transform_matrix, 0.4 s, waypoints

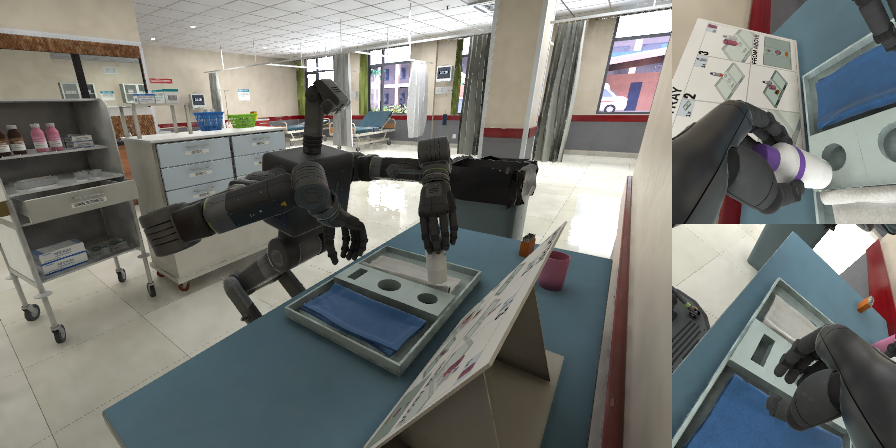R 374 -260 123, 0 0 -100, 1 100 0, 21, tips 15 28 125, 21 65 125, 4 65 125, -13 65 122, -27 67 109. L 553 -145 158, 19 1 -98, -34 94 -5, 37, tips 15 -20 124, 21 -72 125, 4 -72 126, -13 -66 121, -28 -68 109. Base. Camera 834 -821 465, -60 72 -34, 77 63 -3
right matrix: -1.000 0.007 -0.004 0.374 0.007 1.000 0.003 -0.260 0.004 0.003 -1.000 0.123; gripper: 0.021; thumb: 0.015 0.028 0.125; index: 0.021 0.065 0.125; middle: 0.004 0.065 0.125; ring: -0.013 0.065 0.122; little: -0.027 0.067 0.109
left matrix: -0.923 -0.335 0.189 0.553 -0.339 0.941 0.011 -0.145 -0.182 -0.054 -0.982 0.158; gripper: 0.037; thumb: 0.015 -0.020 0.124; index: 0.021 -0.072 0.125; middle: 0.004 -0.072 0.126; ring: -0.013 -0.066 0.121; little: -0.028 -0.068 0.109
base: 0.000 0.000 0.000

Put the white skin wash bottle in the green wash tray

right matrix: -1.000 0.007 -0.003 0.374 0.007 1.000 0.003 -0.259 0.003 0.003 -1.000 0.123; thumb: 0.015 0.029 0.125; little: -0.027 0.068 0.109
left matrix: -0.917 -0.334 0.217 0.546 -0.340 0.940 0.008 -0.176 -0.206 -0.067 -0.976 0.135; gripper: 0.022; thumb: 0.016 -0.036 0.121; index: 0.021 -0.063 0.123; middle: 0.005 -0.064 0.124; ring: -0.013 -0.065 0.122; little: -0.028 -0.067 0.109
